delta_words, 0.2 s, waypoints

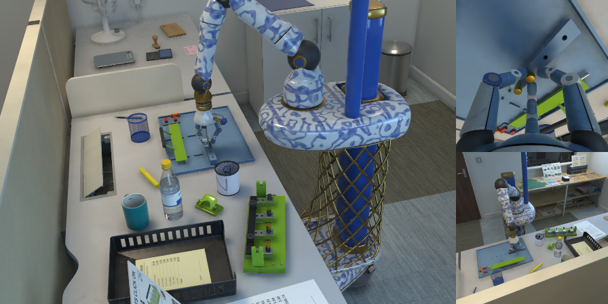R -145 1054 1728, 1 100 0, -92 1 -39, 21, tips 0 -18 147, 16 9 146, -16 9 147. Base. Camera 1106, -3 54 84, 100 6 0

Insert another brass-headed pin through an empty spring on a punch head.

R right 0 close 8t500505500i496498500m504498500 B500500500
